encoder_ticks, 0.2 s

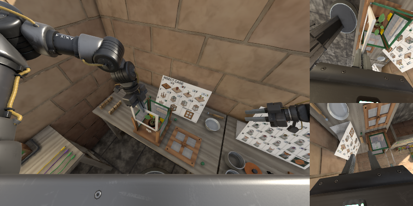R joints 72 95 -85 106 -44 31 -131, 407 -489 365, 35 62 -70, -87 50 0, 38. L joints 109 20 -110 116 -54 18 -111, 424 60 399, -15 -27 -95, 87 -50 0, 4. Torso joints 943. Base. Head 0 52. Camera 125 -1 832, 62 0 -79, 0 -100 0
2866,3133,1076,3254,1545,2403,559,38,3291,2277,802,3370,1439,2248,787,4,943,0,0,2048,2048,2639

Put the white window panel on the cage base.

2866,3133,1075,3254,1545,2403,559,38,3244,2269,781,3360,1450,2201,766,0,942,0,0,2048,2048,2639
